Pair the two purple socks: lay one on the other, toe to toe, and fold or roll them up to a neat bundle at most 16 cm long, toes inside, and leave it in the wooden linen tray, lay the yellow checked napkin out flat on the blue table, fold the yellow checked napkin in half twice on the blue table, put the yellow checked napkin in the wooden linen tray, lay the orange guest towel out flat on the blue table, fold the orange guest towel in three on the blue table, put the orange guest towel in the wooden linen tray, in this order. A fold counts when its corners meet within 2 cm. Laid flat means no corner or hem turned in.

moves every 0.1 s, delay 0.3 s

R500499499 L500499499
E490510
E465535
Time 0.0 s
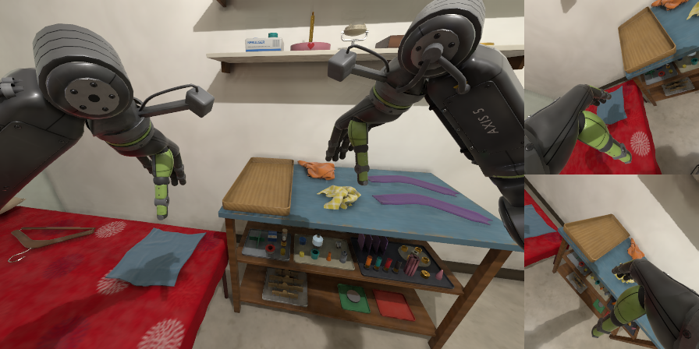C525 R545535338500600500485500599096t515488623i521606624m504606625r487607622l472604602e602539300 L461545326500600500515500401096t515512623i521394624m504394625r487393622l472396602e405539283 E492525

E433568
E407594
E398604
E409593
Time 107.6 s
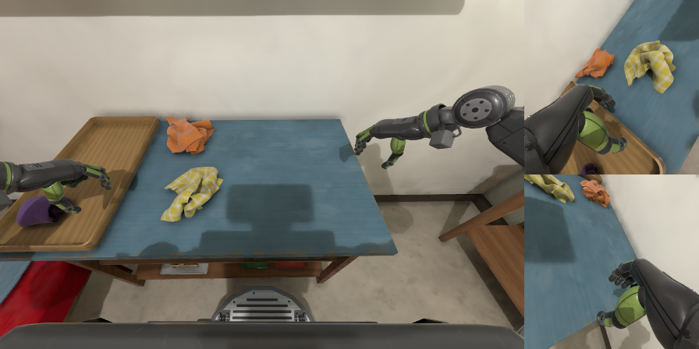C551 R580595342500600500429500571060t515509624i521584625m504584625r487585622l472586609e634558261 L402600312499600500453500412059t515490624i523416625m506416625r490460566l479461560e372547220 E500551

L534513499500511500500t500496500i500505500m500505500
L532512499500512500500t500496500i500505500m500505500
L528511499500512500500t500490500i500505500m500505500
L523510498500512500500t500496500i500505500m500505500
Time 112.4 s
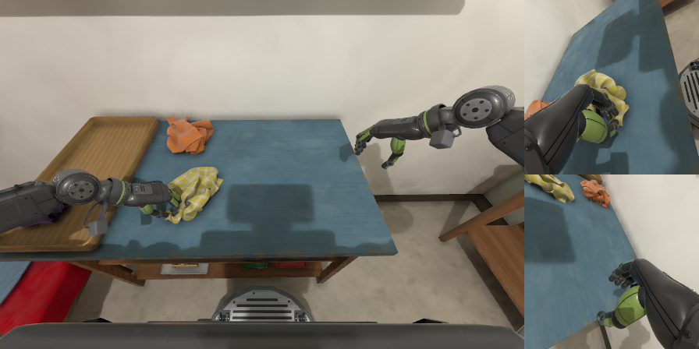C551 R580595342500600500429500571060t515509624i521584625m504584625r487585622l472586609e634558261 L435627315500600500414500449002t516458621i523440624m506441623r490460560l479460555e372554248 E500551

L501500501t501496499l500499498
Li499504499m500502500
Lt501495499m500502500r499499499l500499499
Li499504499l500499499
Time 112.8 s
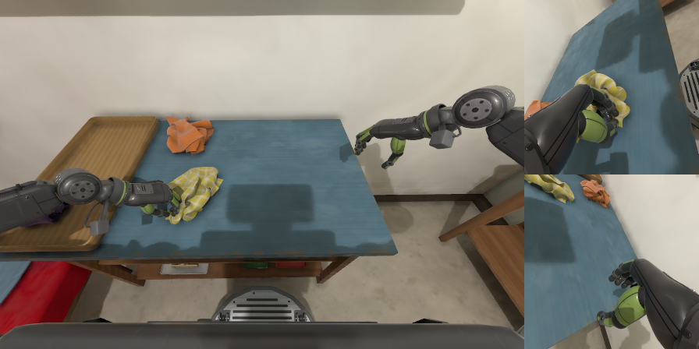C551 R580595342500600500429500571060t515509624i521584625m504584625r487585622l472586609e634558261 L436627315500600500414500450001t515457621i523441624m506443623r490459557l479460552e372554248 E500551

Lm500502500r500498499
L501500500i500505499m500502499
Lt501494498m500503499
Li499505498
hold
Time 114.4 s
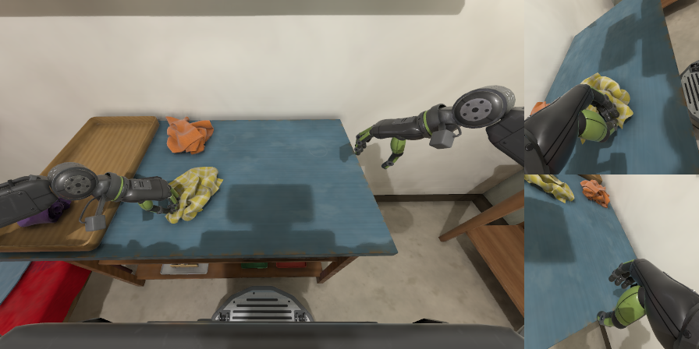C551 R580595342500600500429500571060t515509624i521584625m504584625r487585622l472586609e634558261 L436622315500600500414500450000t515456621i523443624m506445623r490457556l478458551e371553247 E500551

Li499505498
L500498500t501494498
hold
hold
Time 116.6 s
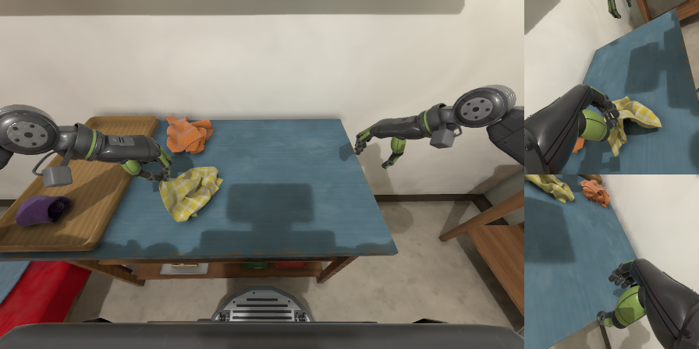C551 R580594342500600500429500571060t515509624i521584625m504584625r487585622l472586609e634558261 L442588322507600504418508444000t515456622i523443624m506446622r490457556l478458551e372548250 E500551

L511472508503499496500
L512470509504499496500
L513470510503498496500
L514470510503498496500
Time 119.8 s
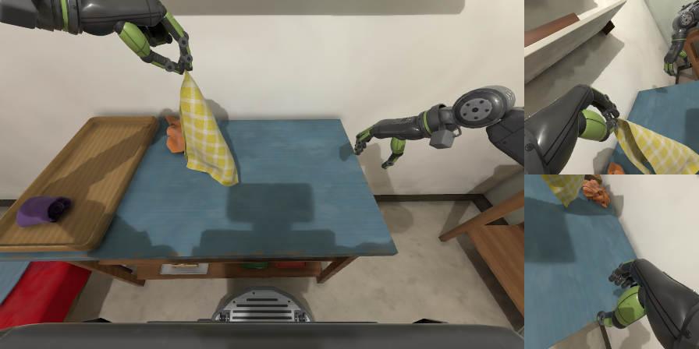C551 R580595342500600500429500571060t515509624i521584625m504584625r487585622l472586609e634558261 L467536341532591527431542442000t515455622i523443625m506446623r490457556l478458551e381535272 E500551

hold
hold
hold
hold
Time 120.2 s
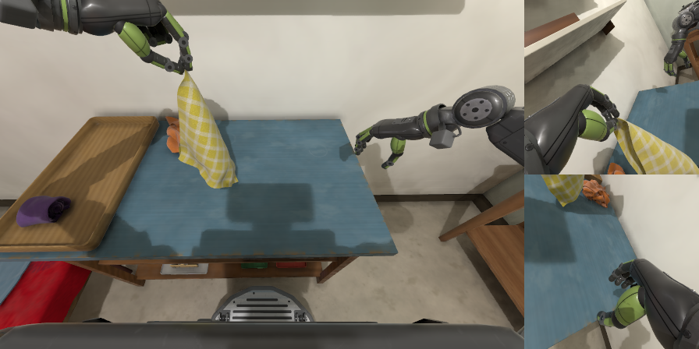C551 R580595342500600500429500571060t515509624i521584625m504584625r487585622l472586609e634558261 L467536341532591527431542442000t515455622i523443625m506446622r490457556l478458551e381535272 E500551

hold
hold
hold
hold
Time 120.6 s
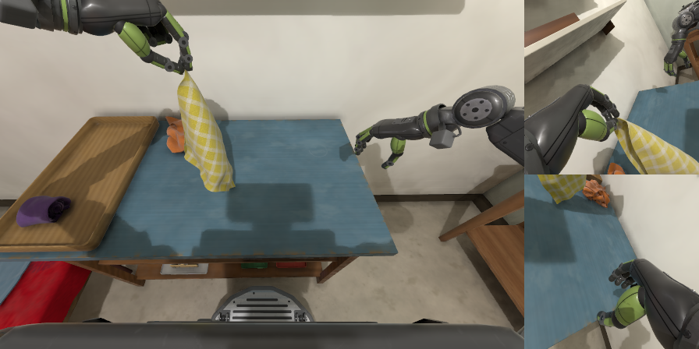C551 R580595342500600500429500571060t515509624i521584625m504584625r487585622l472586609e634558261 L467536341532591527431542442000t515455622i523443625m506446623r490457556l478458551e381535272 E500551

hold
hold
hold
hold
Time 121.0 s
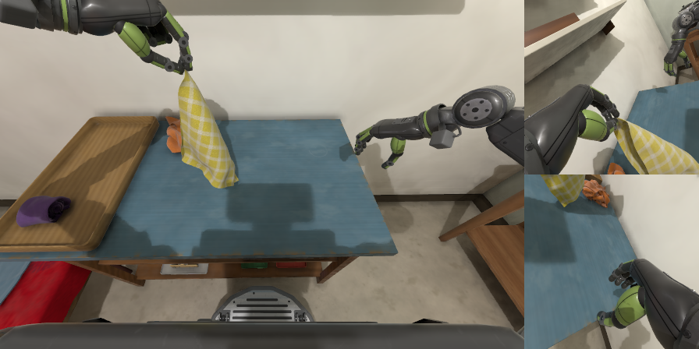C551 R580595342500600500429500571060t515509624i521584625m504584625r487585622l472586609e634558261 L467536341532591527431542442000t515455622i523443625m506446622r490457556l478458551e381535272 E500551

hold
hold
hold
hold
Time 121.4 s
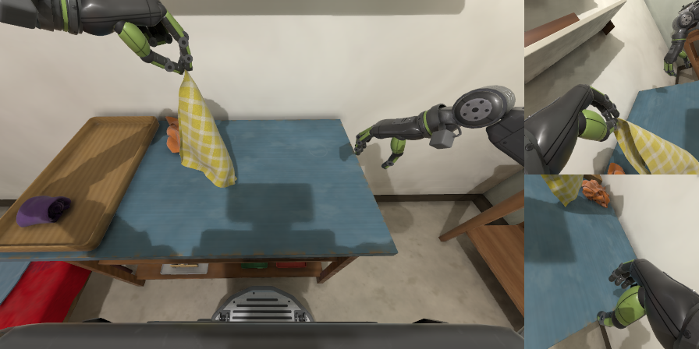C551 R580595342500600500429500571060t515509624i521584625m504584625r487585622l472586609e634558261 L467536341532591527431542442000t515455622i523443625m506446622r490457556l478458551e381535272 E500551

hold
hold
hold
hold
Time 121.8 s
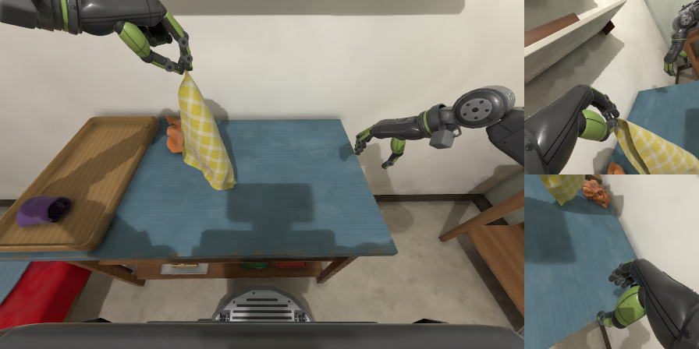C551 R580595342500600500429500571060t515509624i521584625m504584625r487585622l472586609e634558261 L467536341532591527431542442000t515455622i523443625m506446622r490457556l478458551e381535272 E500551

hold
hold
hold
hold
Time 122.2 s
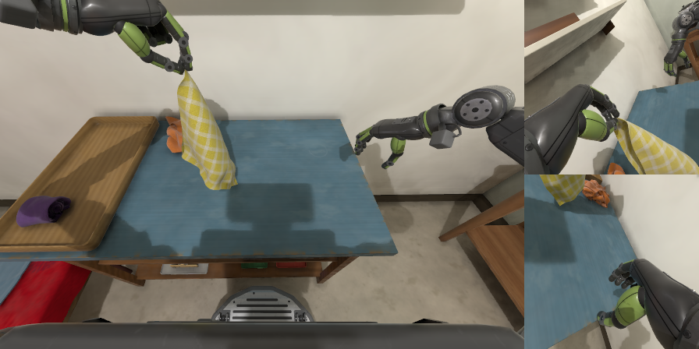C551 R580595342500600500429500571060t515509624i521584625m504584625r487585622l472586609e634558261 L467536341532591527431542442000t515455622i523443625m506446622r490457556l478458551e381535272 E500551

hold
hold
hold
hold
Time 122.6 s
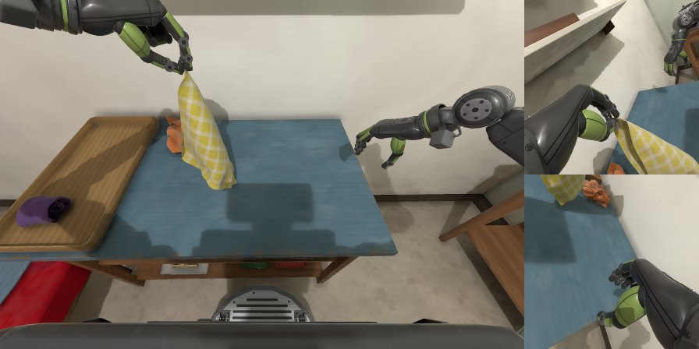C551 R580595342500600500429500571060t515509624i521584625m504584625r487585622l472586609e634558261 L467536341532591527431542442000t515455622i523443625m506446622r490457556l478458551e381535272 E500551

hold
L495499495500497500500
L491499492500495500500
L487498490500494500500
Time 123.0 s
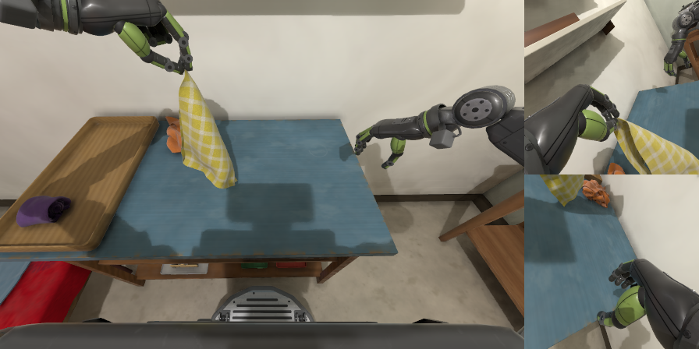C551 R580595342500600500429500571060t515509624i521584625m504584625r487585622l472586609e634558261 L467536341532591527431542442000t515455622i523443625m506446622r490457556l478458551e381535272 E500551

L486498490500493500500
L484498489500493500500
L483498488500494500500
L481497488500494500500
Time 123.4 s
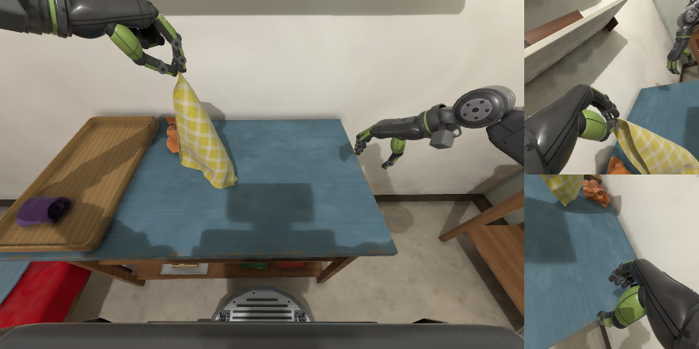C551 R580595342500600500429500571060t515509624i521584625m504584625r487585622l472586609e634558261 L463536338530591529435542436000t515455622i523443625m506446623r490457556l478458551e378536267 E500551

L481497488500494500500
L480498487500494500500
L480498486500493500500
L480497487500493500500
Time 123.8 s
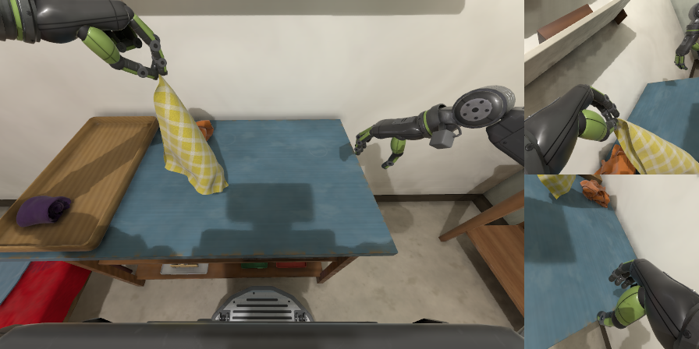C551 R580595342500600500429500571060t515509624i521584625m504584625r487585622l472586609e634558261 L455535334527591532442542430000t515455622i523443625m506446623r490457556l478458551e375538259 E500551

L480498487500494500500
L480498487500494500500
L481497487500494501500
L482497488500494501500
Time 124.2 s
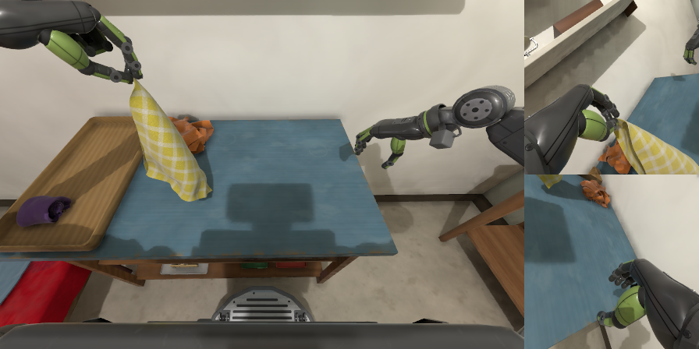C551 R580595342500600500429500571060t515509624i521584625m504584625r487585622l472586609e634558261 L447534329524590535449543425000t515455622i523443625m506446623r490457556l478458551e372540250 E500551

L484498489499493500500
L485498490499493500500
L487498491500494500500
L489499492500494500500
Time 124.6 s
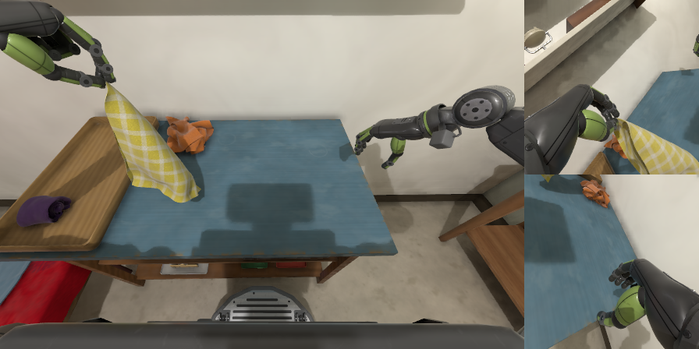C551 R580595342500600500429500571060t515509624i521584625m504584625r487585622l472586609e634558261 L438534324520591537456542421000t515455622i523443625m506446623r490457556l478458551e371543243 E500551

L491499494500494500500
L495499497500496500500
hold
hold
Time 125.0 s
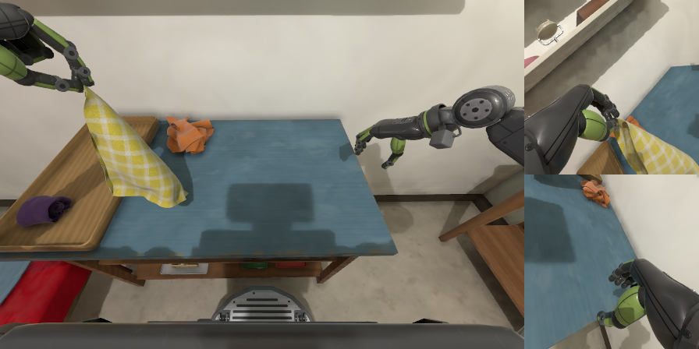C551 R580595342500600500429500571060t515509624i521584625m504584625r487585622l472586609e634558261 L433534320517591539464542417000t515455622i523443625m506446623r490457556l478458551e371545239 E500551

hold
hold
L500499499
hold
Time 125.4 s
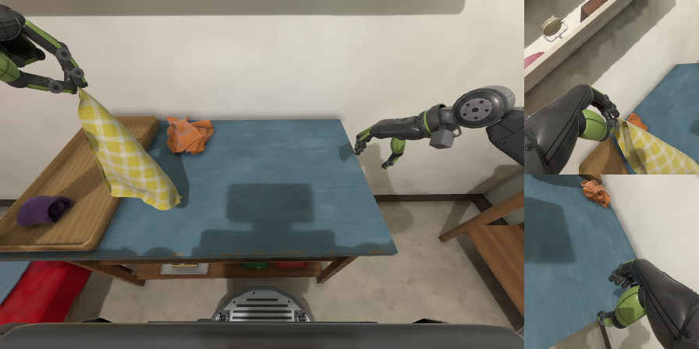C551 R580595342500600500429500571060t515509624i521584625m504584625r487585622l472586609e634558261 L432534320516591539467542416000t515455622i523443625m506446623r490457556l478458551e371545239 E500551

hold
hold
hold
hold
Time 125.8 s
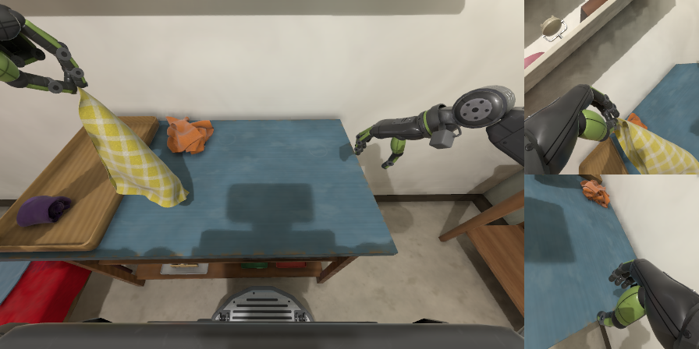C551 R580595342500600500429500571060t515509624i521584625m504584625r487585622l472586609e634558261 L432533320516591539466542416000t515455622i523443625m506446623r490457556l478458551e371545239 E500551

hold
hold
hold
hold
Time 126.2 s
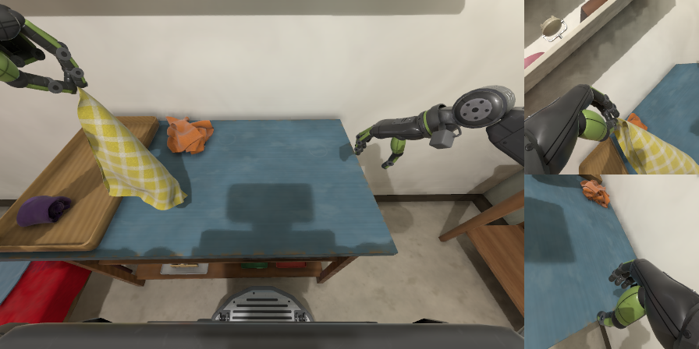C551 R580595342500600500429500571060t515509624i521584625m504584625r487585622l472586609e634558261 L432533320516591539466542416000t515455622i523443625m506446623r490457556l478458551e371545239 E500551

hold
hold
hold
hold
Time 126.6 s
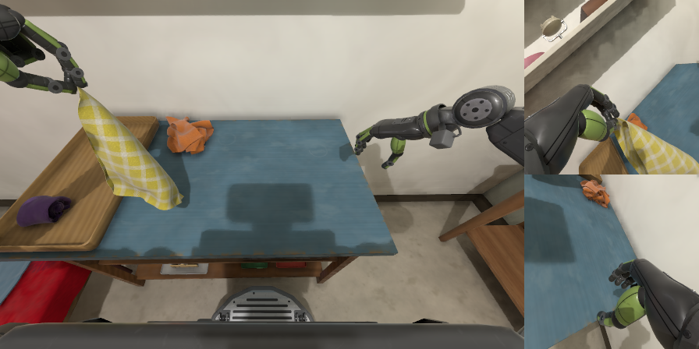C551 R580595342500600500429500571060t515509624i521584625m504584625r487585622l472586609e634558261 L432533320516591539466542416000t515455622i523443625m506446623r490457556l478458551e371545239 E500551

hold
hold
hold
hold
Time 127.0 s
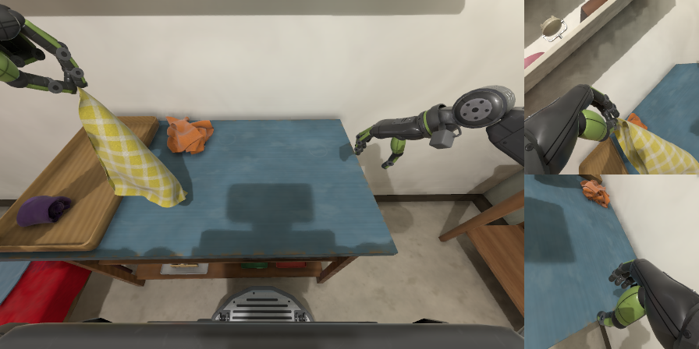C551 R580595342500600500429500571060t515509624i521584625m504584625r487585622l472586609e634558261 L432533320516591539466542416000t515455622i523443625m506446623r490457556l478458551e371545239 E500551

hold
hold
hold
hold
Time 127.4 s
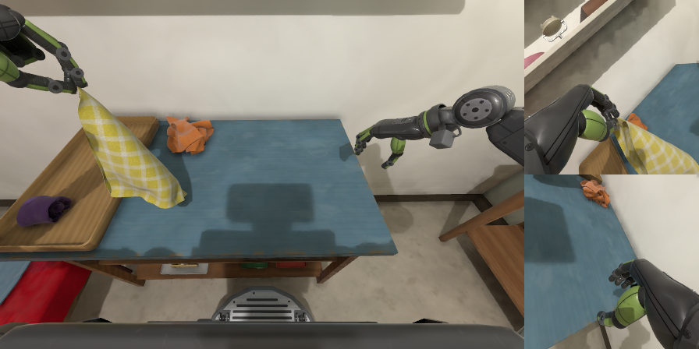C551 R580595342500600500429500571060t515509624i521584625m504584625r487585622l472586609e634558261 L432533320516591539466542416000t515455622i523443625m506446623r490457556l478458551e371545239 E500551

hold
hold
hold
hold
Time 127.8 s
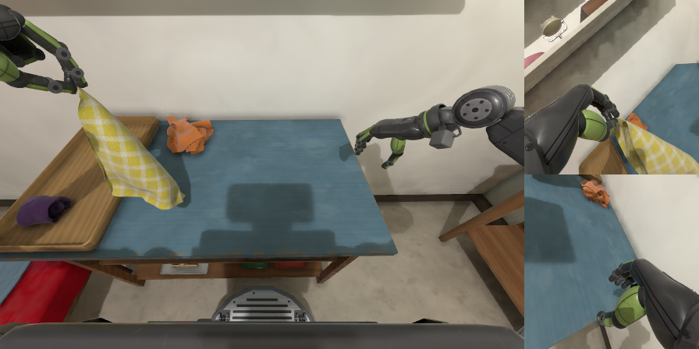C551 R580595342500600500429500571060t515509624i521584625m504584625r487585622l472586609e634558261 L432533320516591539466542416000t515455622i523443625m506446623r490457556l478458551e371545239 E500551

hold
hold
hold
hold
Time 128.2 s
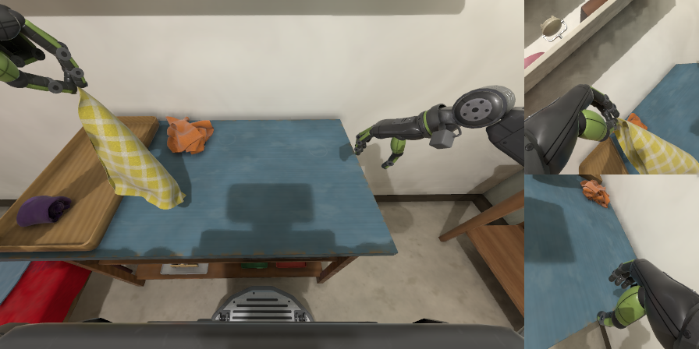C551 R580595342500600500429500571060t515509624i521584625m504584625r487585622l472586609e634558261 L432533320516591539466542416000t515455622i523443625m506446623r490457556l478458551e371545239 E500551

hold
hold
hold
hold
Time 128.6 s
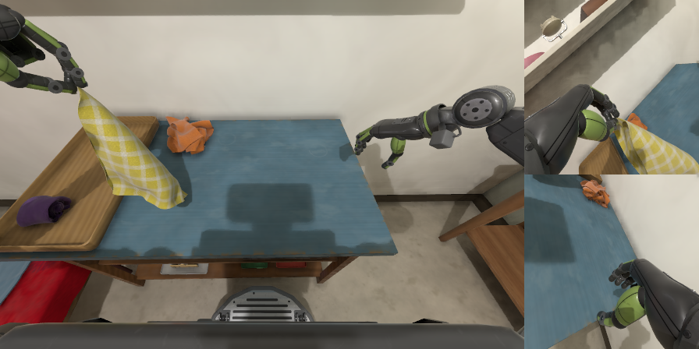C551 R580595342500600500429500571060t515509624i521584625m504584625r487585622l472586609e634558261 L432533320516591539466542416000t515455622i523443625m506446623r490457556l478458551e371545239 E500551

hold
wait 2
L502503500
L504507501
L505510502
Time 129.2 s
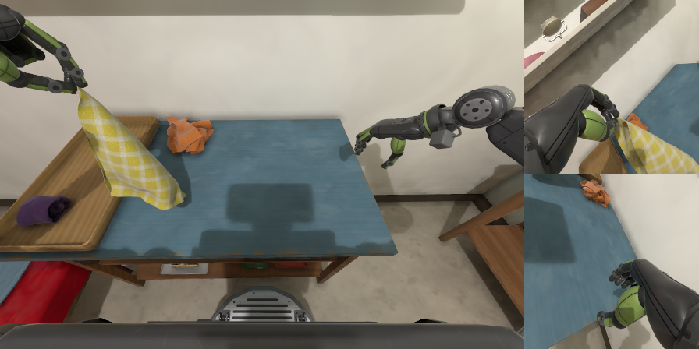C551 R580595342500600500429500571060t515509624i521584625m504584625r487585622l472586609e634558261 L432533320516591539466542416000t515455622i523443625m506446623r490457556l478458551e371545239 E500551

L505511503499500501500
L506512503
L507514503
L508514503
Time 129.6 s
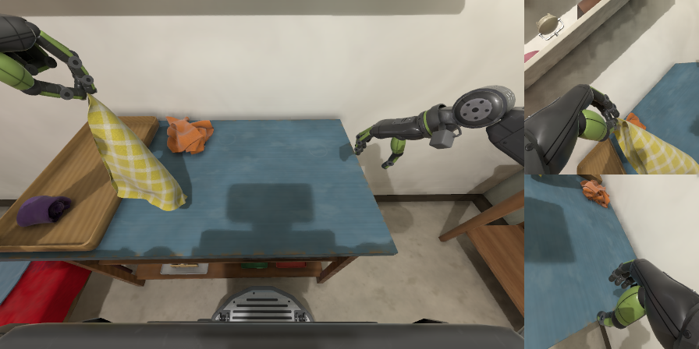C551 R580595342500600500429500571060t515509624i521584625m504584625r487585622l472586609e634558261 L434538321515591539466542416000t515455622i523443625m506446623r490457556l478458551e371545238 E500551

L509514504
L512516505498500500500
L514517507497500501500
L518519509498500501500
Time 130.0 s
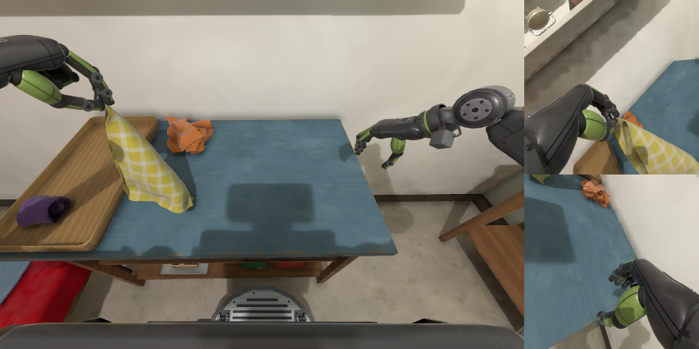C551 R580595342500600500429500571060t515509624i521584625m504584625r487585622l472586609e634558261 L437544322515591538466541415000t515455622i523443625m506446623r490457556l478458551e371545239 E500551

L522521511498500501500
L526522512497500501500e506491528
L529523513497500501500
L530523514498500501500
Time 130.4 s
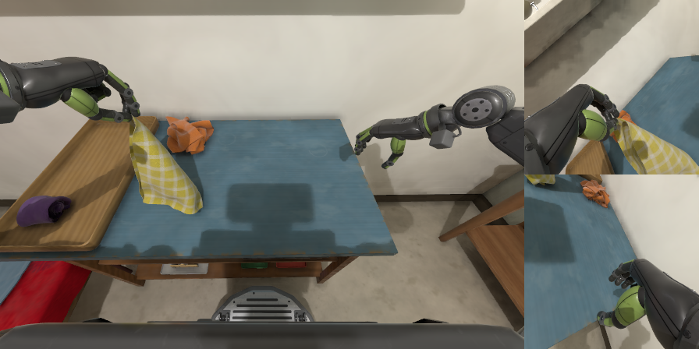C551 R580595342500600500429500571060t515509624i521584625m504584625r487585622l472586609e634558261 L446554327514593534465536414000t515455622i523443625m506446623r490457556l478458551e371544246 E500551

L531525514498500501500
L531524515498500501500
L531523515498500501500
L530521514498500501500e520497537
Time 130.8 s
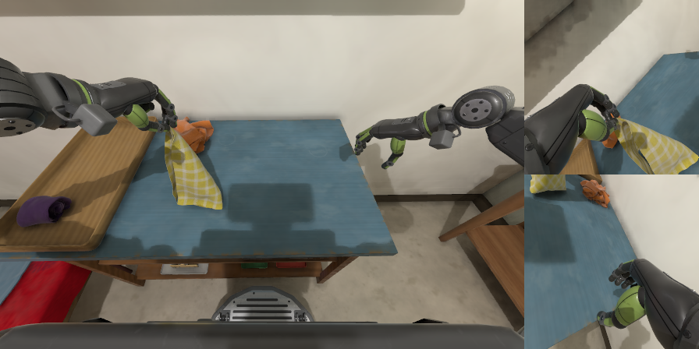C551 R580595342500600500429500571060t515509624i521584625m504584625r487585622l472586609e634558261 L458563332512594530465533412000t515455622i523443624m506446623r490457556l478458551e376541262 E500551

L529521513497500501500
L526519512498500501500
L523517510498500501500
L519514508498500501500
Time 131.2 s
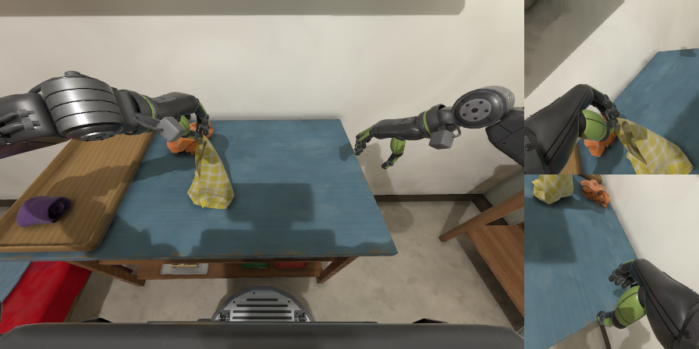C551 R580595342500600500429500571060t515509624i521584625m504584625r487585622l472586609e634558261 L471574339511596526464529411000t515455622i523443624m506446623r490457556l478458551e384541278 E500551

L515511506498500501500
L508506503
hold
hold
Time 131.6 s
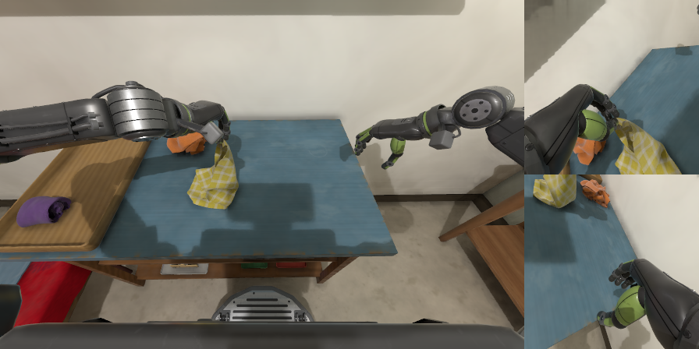C551 R580595342500600500429500571060t515509624i521584625m504584625r487585622l472586609e634558261 L479581343509597523464524410000t515455622i523443624m506446623r490457556l478458551e392542288 E500551

hold
hold
hold
hold
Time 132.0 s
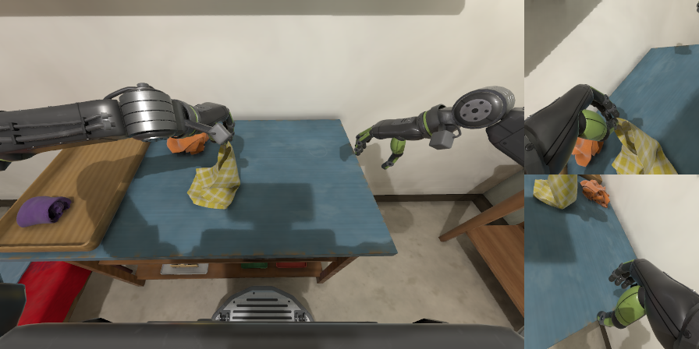C551 R580595342500600500429500571060t515509624i521584625m504584625r487585622l472586609e634558261 L480581343509597523464524410000t515455622i523443624m506446623r490457556l478458551e392543289 E500551

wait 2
Rt500499500i500502501
Rt500493501i501508502m501505501r500490498l501497500
Rt500486500i502514501m501512501r501472486l503478498
Rt500482499i502514499m502518500r502459464l507456481
Rt500485498i502513498m502517499r502468452l506459460
Rr502485461l504479456
Rl501497473
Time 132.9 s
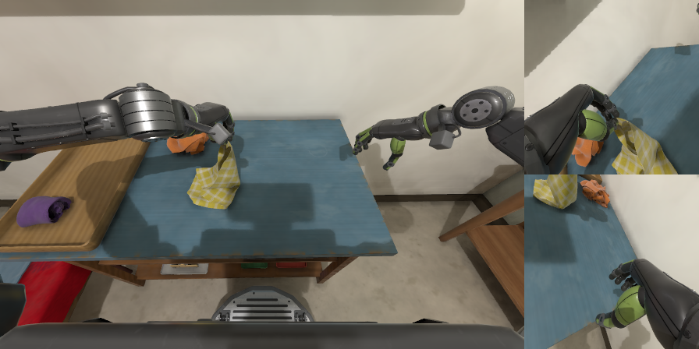C551 R580595342500600500429500571086t515496625i523598626m505596626r488555606l474561606e634558261 L480581343509597523464524410000t515455622i523443624m506446623r490457556l478458551e392543289 E500551

Rm500501500l500500491
Rr500500498l500500498
Rl500500498
Rl500500498
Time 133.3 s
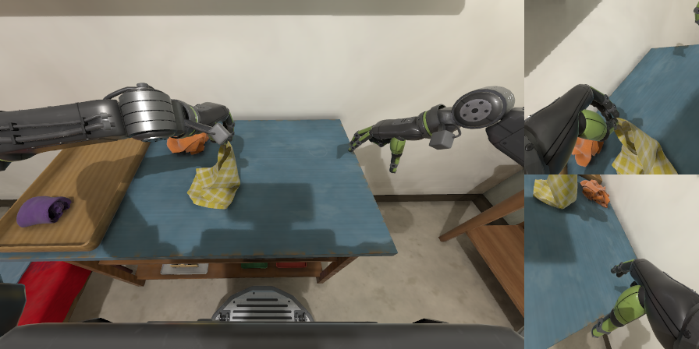C551 R580595342500600500429500571096t515488623i524605624m506607625r490540567l479539563e634558261 L480581343509597523464524410000t515455622i523443624m506446623r490457556l478458551e392543289 E500551

Rl500500498
hold
Rl500500499
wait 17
R498498497501499499500t500504501i500497501m500496500 L499493500500498500500
R496498495t500507502i500493501m500495500 L499487501501496500500
R494497494502498499500i500494501m500495500 L499482502502495499500
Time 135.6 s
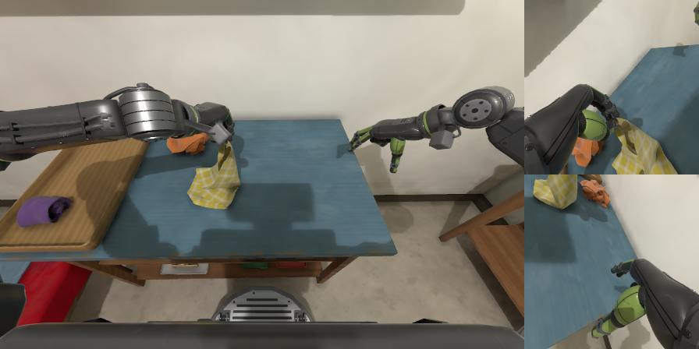C551 R580595342500600500429500571096t515487623i524605624m506606625r490540566l478539560e634558261 L480581343509597523464524410000t515455622i523443624m506446623r490457556l478458551e392543289 E500551

R493497494502498498500t500507501i500494500m500495500 L498480502502495499500
R493497494502498498500i500496500m500495500 L497478502502495500500e503487501
R492497493501498499500i500495500m500495500 L497476502502496500500
R492497492501498499500t500503499i500495500m500495500 L498475502502496499500
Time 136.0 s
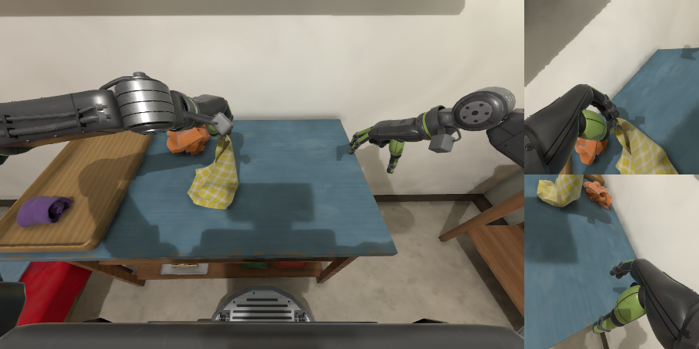C551 R578594339502600502427500569087t515496625i524597625m506600625r490540566l478539560e634557260 L479573345508596526471527408000t515455622i523443624m506446623r490457556l478458551e393540290 E500551

R491497492501498499500t500508500i500495500m500495500 L498475503502495499500
R490497493502498499500t500503500i500495500m500495500 L497475504502495500500
R490496493502498499500t500505500i500495500m500495500 L497475504502495500500
R489496492501498498500i500495500m500495500 L498476504503495499500
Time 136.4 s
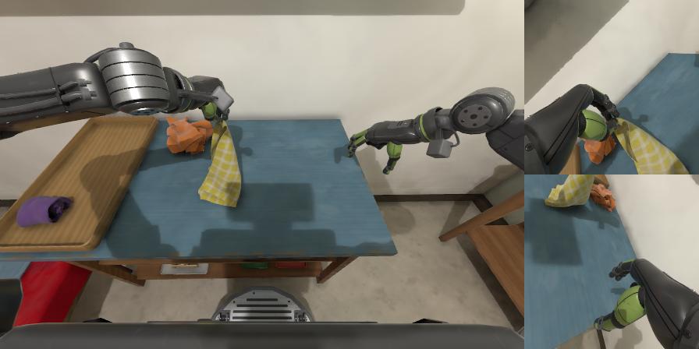C551 R574593337503600504425500566074t515502625i524591625m506593625r490540566l478539560e634557259 L479563346507596529477530407000t515455622i523443624m506446623r490457556l478458551e395534290 E500551

R488496492501498498500t500509500i500495500m500495500 L498478503502496499500e505487500
R485497492503497498500t500504500i500495500m500495500 L498480504502496500500
R482497492505497497500t500504500i500495500m500495500 L499482505502495500500
R478496491506496496500t500503500m500495500 L502484505502494500500
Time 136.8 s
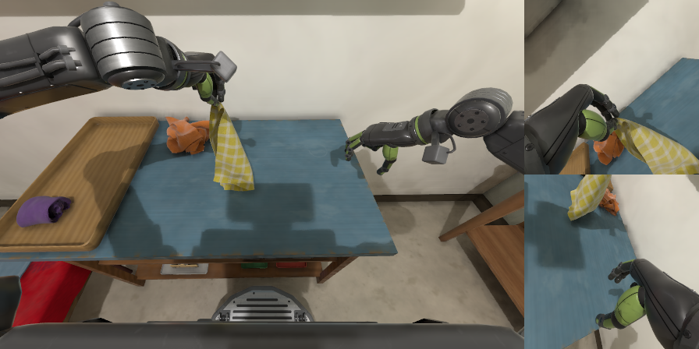C551 R570592334505600506423500564065t515507625i524585625m506588625r490540566l478539560e634557260 L478554348506595532483532407000t515455622i523443624m506446623r490457556l478458551e397529290 E500551

R475495491506496496500t500503500i500496500m500495500 L505485506502492500500
R471496490505496496500t500504500i500497500m500495500 L508486506502491500500
R469497490505496496500t500504500i500495500m500495500 L511487507502491500500
R467497490505496497500t500504500i500497500m500496500e489503523 L514487508502492500500
